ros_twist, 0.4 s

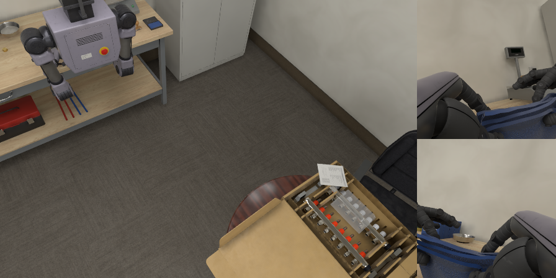R 515 -41 239, 41 67 -62, 77 11 63, 44, tips 22 33 125, 21 57 125, 5 127 121, -19 131 110, -43 116 93. L 510 62 240, 46 -63 -62, -77 6 -63, 45, tips 21 -33 125, 21 -58 127, 5 -127 121, -19 -131 110, -43 -116 93. Base. Camera -1382 257 1735, 45 -36 -82, -53 -84 8

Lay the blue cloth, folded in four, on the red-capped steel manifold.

right_twist: {linear: {x: 0.055, y: 0.002, z: 0.081}, angular: {x: -0.01, y: 0.24, z: 0.10}}
right_gripper: {position: 0.029}
right_thumb: {thumb_x: 0.000, thumb_y: 0.000, thumb_z: 0.000}
right_index: {index_x: 0.000, index_y: -0.002, index_z: -0.002}
right_middle: {middle_x: 0.000, middle_y: 0.000, middle_z: 0.000}
right_ring: {ring_x: 0.000, ring_y: 0.000, ring_z: 0.000}
right_little: {little_x: 0.000, little_y: 0.000, little_z: 0.000}
left_twist: {linear: {x: 0.056, y: 0.003, z: 0.083}, angular: {x: -0.01, y: 0.24, z: -0.11}}
left_gripper: {position: 0.029}
left_thumb: {thumb_x: 0.000, thumb_y: -0.005, thumb_z: -0.002}
left_index: {index_x: 0.000, index_y: 0.000, index_z: 0.000}
left_middle: {middle_x: 0.000, middle_y: 0.000, middle_z: 0.000}
left_ring: {ring_x: 0.000, ring_y: 0.000, ring_z: 0.000}
left_little: {little_x: 0.000, little_y: 0.000, little_z: 0.000}
cmd_vel: {linear: {x: 0.000, y: 0.000}, angular: {z: 0.000}}
